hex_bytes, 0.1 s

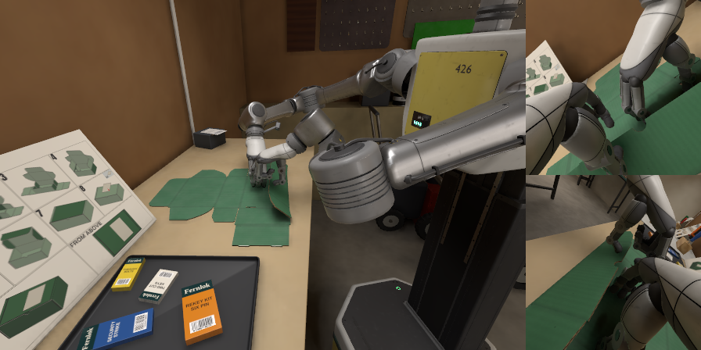R -23 397 808, -1 100 -3, 2 -3 -100, 71, tips 12 8 134, 25 95 135, 6 95 134, -11 95 131. L -3 364 704, -17 99 1, 98 17 -6, 18, tips 16 -26 122, 18 -73 123, 6 -47 80, -11 -43 72. Camera 1263, -2 43 90, 100 4 0

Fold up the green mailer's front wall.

8007FF80080080080055C8008008008008008008008008008008008008037EF8207F28037F4F45800800800800800800800800800800800800
